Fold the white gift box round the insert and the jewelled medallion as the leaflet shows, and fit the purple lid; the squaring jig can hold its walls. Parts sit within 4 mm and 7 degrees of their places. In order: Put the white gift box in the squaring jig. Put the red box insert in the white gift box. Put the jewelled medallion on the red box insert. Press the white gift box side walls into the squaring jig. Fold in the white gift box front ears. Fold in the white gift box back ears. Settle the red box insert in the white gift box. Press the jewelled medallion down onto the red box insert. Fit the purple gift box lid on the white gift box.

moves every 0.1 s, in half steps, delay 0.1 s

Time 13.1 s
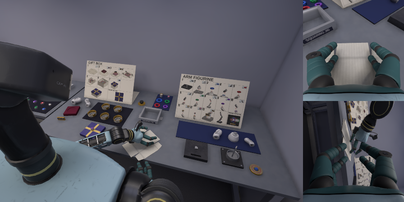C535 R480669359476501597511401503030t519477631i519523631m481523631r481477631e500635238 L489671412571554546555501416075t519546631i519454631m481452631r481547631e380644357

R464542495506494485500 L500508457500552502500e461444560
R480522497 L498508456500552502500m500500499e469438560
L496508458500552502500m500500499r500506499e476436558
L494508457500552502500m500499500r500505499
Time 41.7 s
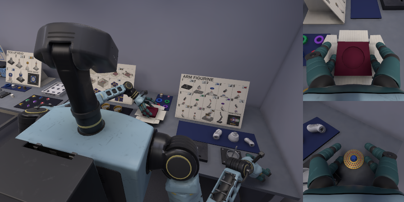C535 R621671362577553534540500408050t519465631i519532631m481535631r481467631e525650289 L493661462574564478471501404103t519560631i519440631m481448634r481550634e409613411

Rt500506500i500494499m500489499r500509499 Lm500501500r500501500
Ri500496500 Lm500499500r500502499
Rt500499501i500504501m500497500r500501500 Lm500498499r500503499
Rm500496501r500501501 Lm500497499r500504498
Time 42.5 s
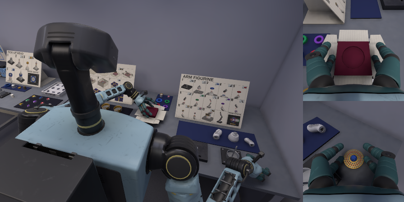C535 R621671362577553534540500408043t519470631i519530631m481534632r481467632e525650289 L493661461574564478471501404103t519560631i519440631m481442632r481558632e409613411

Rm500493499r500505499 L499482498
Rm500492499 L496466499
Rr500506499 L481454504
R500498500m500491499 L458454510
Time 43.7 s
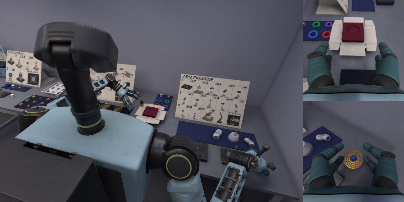C535 R621659362577553534540501408043t519470631i519530631m481532631r481467631e529648288 L462651470574564479473501404111t519566631i519434631m481434631r481567631e389610412

Rm500490498 L450492511
R500496498r500511498
Rm500489498r500511498
Rr500512498
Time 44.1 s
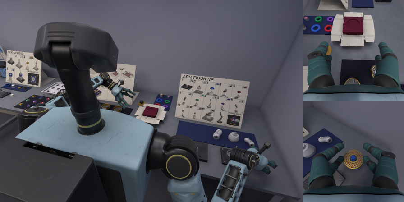C535 R621656362577553534540501408043t519470631i519530631m481532631r481467631e530647288 L454650472574564479473500404111t519566631i519434631m481434631r481567631e385609412

hold
Rr500513498
Rm500488497
Rr500514498
R499498498
R501498496
Rm500487497r500514497
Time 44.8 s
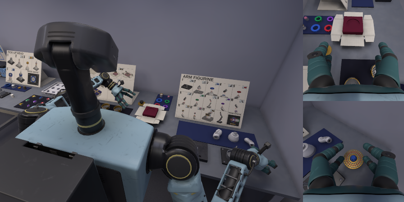C535 R622656362577553534540501408043t519470631i519530631m481532631r481468631e530647288 L454650472573565479473500404111t519566631i519434631m481434631r481567631e385609412

Rr500515497
hold
Rm500486498
Rr500515497
R495494488500496500500m500485498r500516497
R489486469500488500500
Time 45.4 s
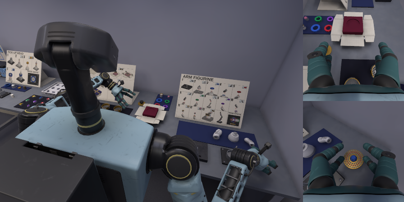C535 R622656362577553534540501408043t519470631i519530631m481532631r481468631e530647288 L454650472573565479473500404111t519566631i519434631m481434631r481567631e385609412

R482476440500478500500
R474464411500466500500m500484497r500516497e475424381
R464456401500456500500e464406370
R454454411500450500500m500483497r500517497e456406384
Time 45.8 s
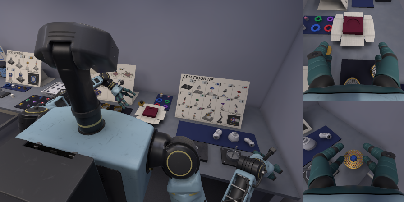C535 R619653353572554543551500414044t519470631i519530631m481532631r481468631e527643278 L455650472573564479473500404111t519566631i519434631m481434631r481567631e385609412

R443456439500450500500i500501500e449430422
R434464474500448498500e453460458
R422474514502448499500m500482496r500517496e461498492
R414484549502448499500e470532523
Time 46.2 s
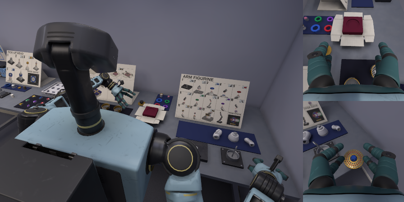C535 R610647344558554561572500431044t519470631i519530631m481532631r481468631e520630263 L454649472574564479473500404111t519566631i519434631m481434631r481567631e385609412

R407492578502448500500r500518496e483546537
R403496594500448500500m500481496e502536533
R399498601500448500500e521520522
R399498603500448500500
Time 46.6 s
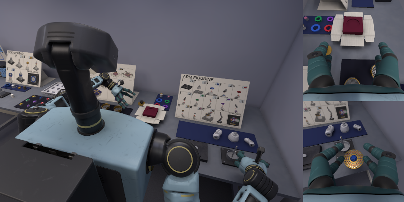C535 R595646356540553575588500453044t519470631i519531631m481532631r481468631e516635267 L454650472573565479473500404111t519566631i519434631m481434631r481567631e385609412

R399498603500448500500m500480495
R398498605501448502500
R398498605501450502500r500519495
R398498605500450502500m500480495
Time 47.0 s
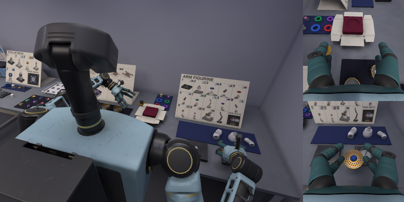C535 R579646373518553583598500479044t519470631i519531631m481532631r481468631e522637269 L454650472573565479473500404111t519566631i519434631m481434631r481567631e385609412

R399498603500450500500m500479495
R399498603500448500500
R399498603500448500500
R401498603500448500500r500520495
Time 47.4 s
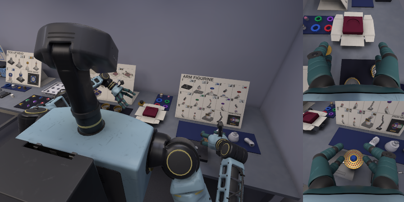C535 R563646390496553584600500505044t519470631i519531631m481532631r481468631e533638275 L454650472573565479473500404111t519566631i519434631m481434631r481567631e385609412

R401498603500450500500m500478494
R401498603500450500500
R401498602500450500500
R401498602500450500500m500478494
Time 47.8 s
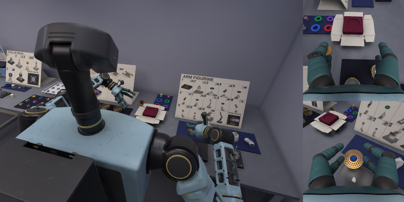C535 R547646406473553580595500532044t519470631i519531631m481532631r481468631e548639288 L454650472573565479473500404111t519566631i519434631m481434631r481567631e385609412

R401498602500450500500r500521494
R401498602500450500500m500477494
R401498603500450500500
R401498603500450500500r500522494
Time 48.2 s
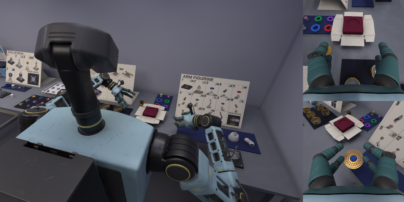C535 R531646423452553570583501556044t519470631i519531631m481532631r481468631e557639308 L454650472573565479473500404111t519566631i519434631m481434631r481567631e385609412

R401498603502450500500
R401496603502450499500
R399498603502450499500r500523494
R397502603500450498500
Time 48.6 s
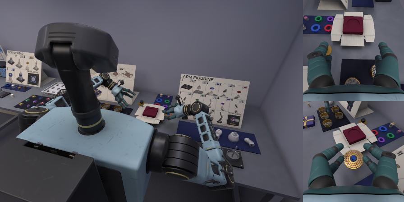C535 R516646439435553554565501576044t519470631i519531631m481532631r481468631e555639332 L454650472573565479473500404111t519566631i519434631m481434631r481567631e385609412

R395512600500450498500m500476493
R392522595500452498500
R400528583502456499500r500524494
R412528565502462499500
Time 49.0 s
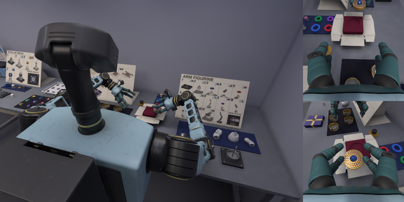C535 R500649455422553535542501591044t519470631i519531631m481531631r481468631e545633357 L454650472573565479473500404111t519566631i519434631m481434631r481567631e385609412

R436522542500472498500
R462512522m500475493
Rr500525493
hold
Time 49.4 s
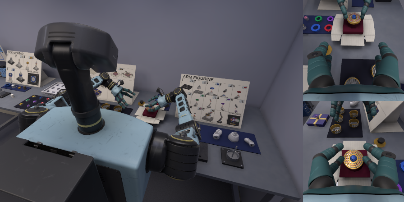C535 R490652462418553523527501596044t519470631i519531631m481531631r481468631e533624372 L454650472574564479473500404111t519566631i519434631m481434631r481567631e385609412

hold
hold
R504510499r500526493
R508522500500502498500
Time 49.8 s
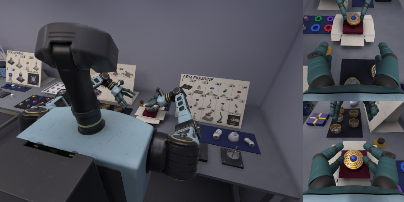C535 R489652462418553523527501596044t519470631i519531631m481531631r481468631e532623373 L454650472574564479473500404111t519566631i519434631m481434631r481567631e385609412

R509530498m500474493
R505528497
R503518497r500527493
Rt500493500i500506500m500480495r500521495
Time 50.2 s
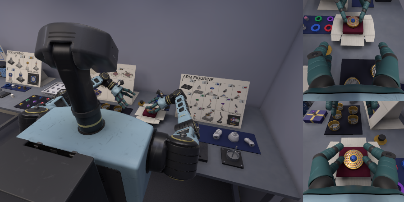C535 R491657462419554523528501596044t519470631i519531631m481531631r481468631e532623373 L454650472574564479473500404111t519566631i519434631m481434631r481567631e385609412

R501502496t500488500i500511500m500486497r500514497
Rm500488497r500513497
Rm500490498r500511498
Rm500492498r500509498
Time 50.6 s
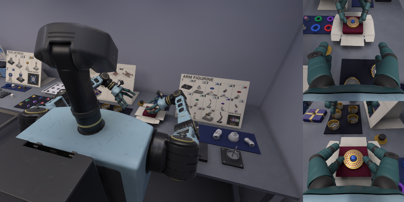C535 R491657462419554523528500596064t519459631i519540631m481532631r481467631e531623373 L454650472574564479473500404111t519566631i519434631m481434631r481567631e385609412

Rm500494499r500508499
Rm500496499r500506499
Rm500498499r500504499
Rm500499500r500503499
Rm500501500r500501499
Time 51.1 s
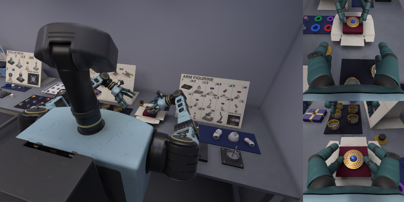C535 R491657462419554523528500596067t519458631i519541631m481533630r481467631e531623373 L454650472574564479473500404111t519566631i519434631m481434631r481567631e385609412

Rm500503501r500499500
Rm500504501r500498500
Rm500506501r500497501
Rm500507500r500494500
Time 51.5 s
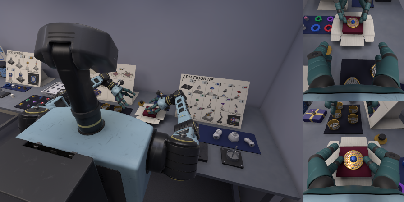C535 R491657462419554523528500596067t519458631i519541631m481534631r481465631e531623373 L454650472574564479473500404111t519566631i519434631m481434631r481567631e385609412

Rm500509500r500493500
Rm500509500
Rm500508500
Rm500507500
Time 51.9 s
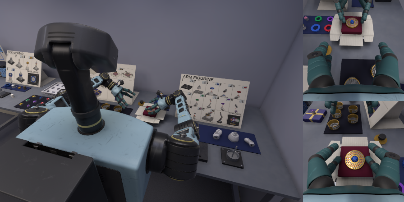C535 R491657462419554524528500596067t519458631i519541631m481539631r481459631e531623373 L454650472574564479473500404111t519566631i519434631m481434631r481567631e385609412

Rm500506500 L503500497
L514508493
Rm500505500 L527518490
L538526487
L545528486
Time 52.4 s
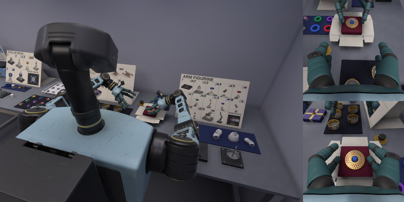C535 R491657462419554524528500596067t519458631i519541631m481543631r481458631e531623373 L456651471574564479473500404111t519566631i519434631m481434631r481567631e386610412

Rm500503500 L546528487500498498500
R500498498m500502500 L543526486
R499488498497500487500m500499500 L530520489
R499480498494502474500m500498500
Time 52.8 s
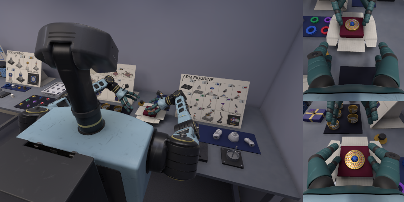C535 R491658463419554523528501596067t519458631i519541631m481545631r481458631e531623373 L463655470574564479473500404111t519566631i519434631m481434631r481567631e389612412

R501478494489502460500m500497500 L507502496
R508482494489502454500t500494500i500507500m500503500r500494500
R514488491487502452500t500482500i500519500m500516500r500482500 L501498496
R519494490489502454500
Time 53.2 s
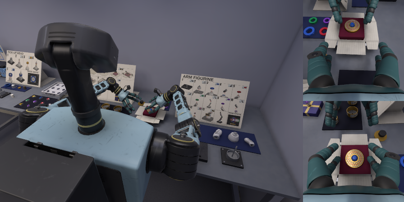C535 R491656462430568521529500596069t519457631i519542631m481544631r481458631e533621374 L465657469574564479473500404111t519566631i519434631m481434631r481567631e390613412

R516496492492502467500i500513500r500487500
hold
hold
hold
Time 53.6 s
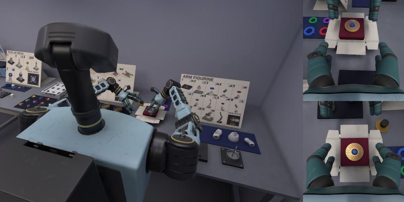C535 R494655461445582518530499595103t519440631i519560631m481559631r481441631e533617375 L465657469574564480473500404111t519566631i519434631m481434631r481567631e390613412

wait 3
R501498496 L501498496
hold
hold
R501500496
L501498496
hold
hold
R501498496
R502498492 L500498492 B502501500
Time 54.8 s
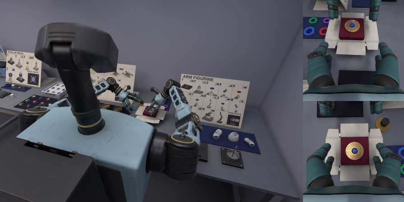C535 R494655461446582518530499595104t519440631i519560631m481560631r481440631e533617375 L465657469574564480473500404111t519566631i519434631m481434631r481567631e390613412

R503498486 L502498484 B504502500
R505498479 L503498478 B507504500
R505500472 L507500473e480502497 B510506500
R506500466 L508500467 B512507500
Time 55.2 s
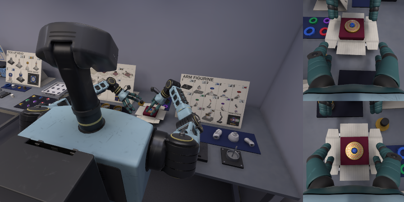C535 R494655461446582518530499595104t519440631i519560631m481560631r481440631e534618376 L465657469574564480474500404111t519566631i519434631m481434631r481567631e388614413

R507500465 L507500465 B512507500
R509500463 L507498463 B512507500
R509498465 L507496465 B511506500
R507498471 L508498469 B509505500
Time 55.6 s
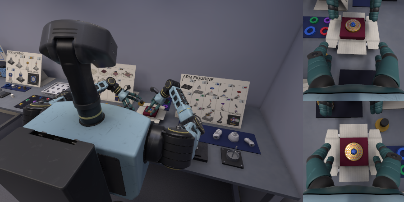C535 R494655462446582518530499595104t519440631i519560631m481560631r481440631e537622377 L465657470574564480474500404111t519566631i519434631m481434631r481567631e381614417

R506498477 L506498477 B506503500
L504498484
hold
hold
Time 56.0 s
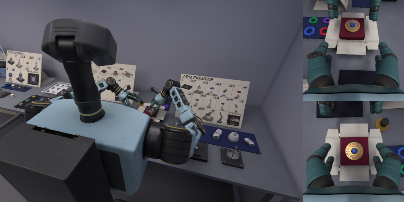C535 R494655461446582518530499595104t519440631i519560631m481560631r481440631e539624377 L465657469574564480474500404111t519566631i519434631m481434631r481567631e378615419

L501498496
hold
hold
hold
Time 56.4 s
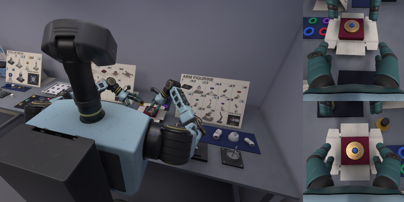C535 R494655461446582518530499595104t519440631i519560631m481560631r481440631e539624377 L465657469574564480473500404111t519566631i519434631m481434631r481567631e378615419

R496502499496500485500
R493508502491500469500
R489512503486500457500
R488512505485500451500
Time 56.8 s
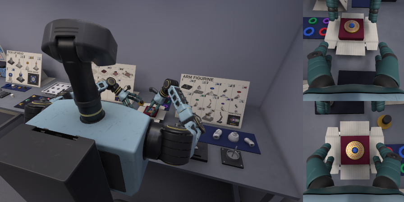C535 R494656461453587515530499596104t519440631i519560631m481560631r481440631e538623378 L465657469574564480473500404111t519566631i519434631m481434631r481567631e378615419

R488512505485500451500
R491512504486502449500
R491514504486502449500
R491516502485502451500
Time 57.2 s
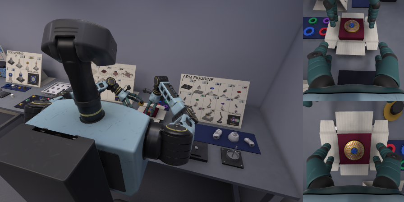C535 R493659462478597507530500595104t519440631i519560631m481560631r481440631e531617385 L465657469574564480473500404111t519566631i519434631m481434631r481567631e378615419

R493520502487500460500
R496524501493500471500
R498528500
R500530498
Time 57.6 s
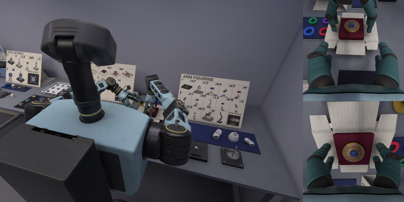C535 R492663463498600500530500595104t519440631i519560631m481560631r481440631e521611390 L465657469574564480473500404111t519566631i519434631m481434631r481567631e378615419

R501522496500500498500
hold
R499504494500498500500
R498500491500496500500
